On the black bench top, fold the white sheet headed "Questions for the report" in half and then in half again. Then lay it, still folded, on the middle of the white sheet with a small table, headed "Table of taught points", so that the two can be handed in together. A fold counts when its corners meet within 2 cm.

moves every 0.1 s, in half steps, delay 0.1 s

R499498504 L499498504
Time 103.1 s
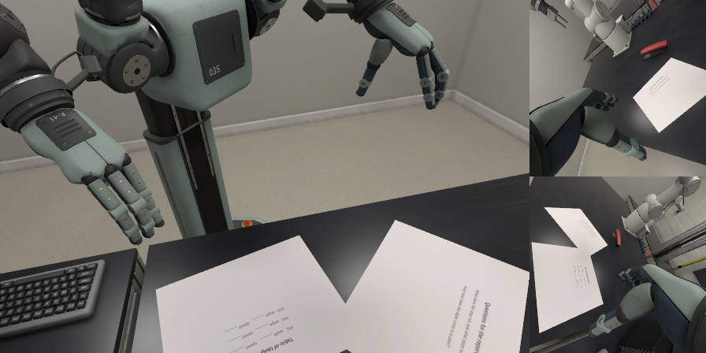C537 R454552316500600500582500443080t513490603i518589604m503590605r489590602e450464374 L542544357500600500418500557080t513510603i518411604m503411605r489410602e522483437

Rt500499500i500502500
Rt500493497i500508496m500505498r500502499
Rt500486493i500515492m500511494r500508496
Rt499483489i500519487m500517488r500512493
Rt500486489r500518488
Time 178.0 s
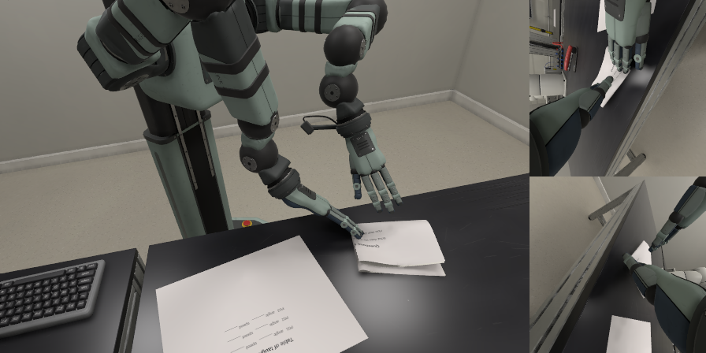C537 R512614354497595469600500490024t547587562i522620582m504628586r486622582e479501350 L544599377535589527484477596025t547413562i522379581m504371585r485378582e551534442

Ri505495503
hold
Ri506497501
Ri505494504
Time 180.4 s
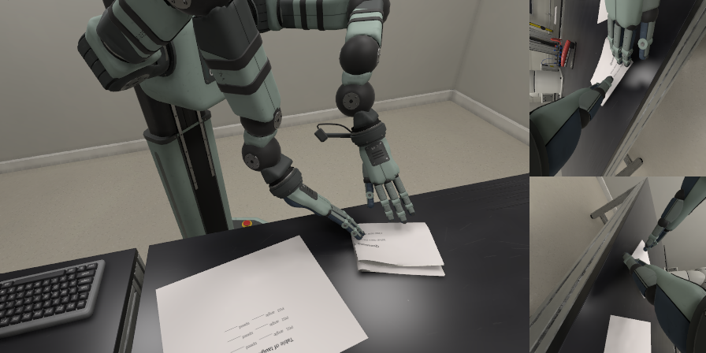C537 R512614354495595469599502490025t547587562i523621581m503629585r486622582e479500351 L553603375531591526485478596025t547413562i523380581m504371586r485378582e553530444

L530516498e504518507
L513524499
Ri502491509 L504526499
L500524500
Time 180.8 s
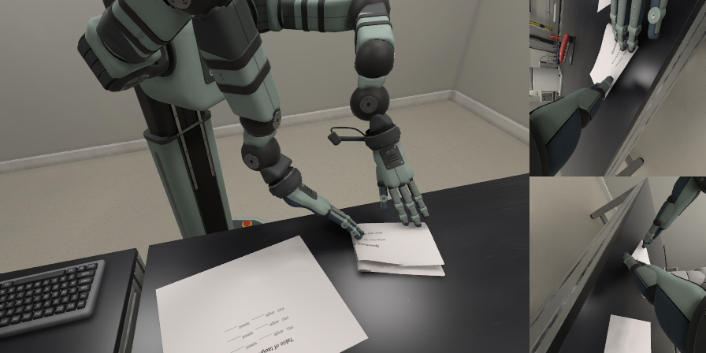C537 R512614354495595469599502490025t547587562i523621581m503629585r486622582e479500351 L557608374531591526484478596025t547413562i523379581m504371586r485378582e553533445

Ri502491508 L498522501
L499516502
L499510502
hold
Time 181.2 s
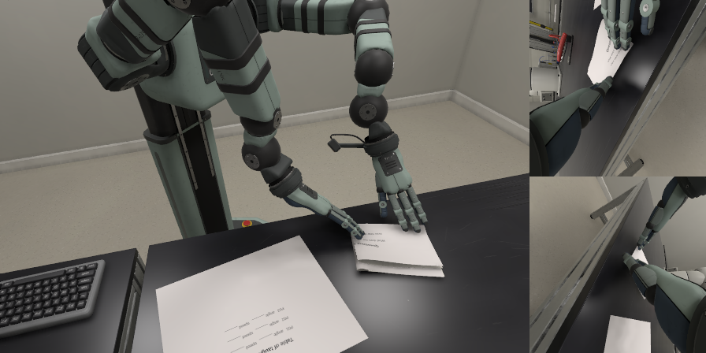C537 R512614354495595469599502490024t547587562i522620581m503629585r486622582e479500351 L557610374531592524485480597026t547413562i522378580m503370584r485378582e554535446

Li501502502
Lm501502502
hold
Li501502503m501502502
R494504500 L499504502
R494500500 L499498502
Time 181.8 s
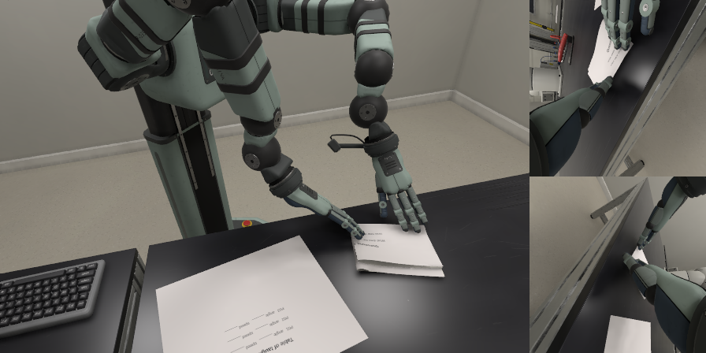C537 R512614354494595469599502490024t547587562i522620581m503629585r486622582e479500351 L557610374531592524485480597025t547413562i522379581m503371585r485378582e554535446

R494494500 L499492502m501502502
R494488500i502492508 L499486504m501502502
R491480504 L497478503i500502502m500501501
R487470503i501496504 L495470503i500501501m499499499
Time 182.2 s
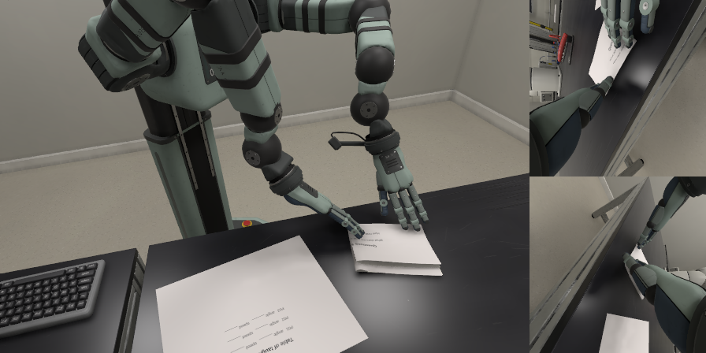C537 R511611354493595469599504490021t547587562i524614587m503629585r486622582e478497352 L557608374531592525485479596023t547413562i523381583m504373587r485378582e554533446

R482462503501500502500i500499501 L492464500499500502500i500499499
R478458504504500501500i498506495 L490462499499500504500
R467460505509500498500i498507493 L487462494495500509500
R455462504515500498500e418474452 L482466491492500514500i499500499e506498510
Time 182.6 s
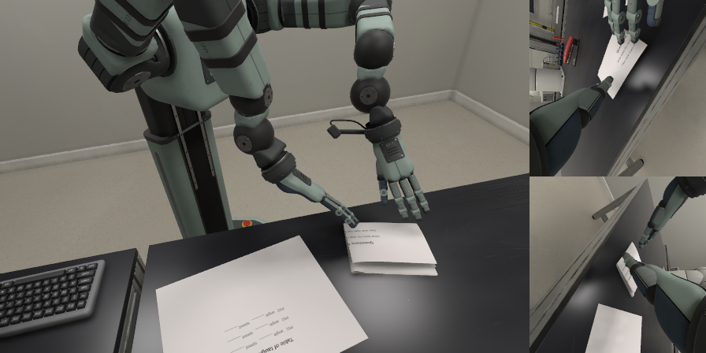C537 R507603355492596472599505490024t547587562i523619584m503629585r486622582e470490351 L555600373528593524485479597024t547413562i523380582m503372586r485378582e554529446

R447462504519500497500i499502497 L477468485488500520500
R445464505521500498500 L474470480488502522500
R452470507519500497500 L474476480488502522500
R471480506515500500500e428502469 L479480486490502520500
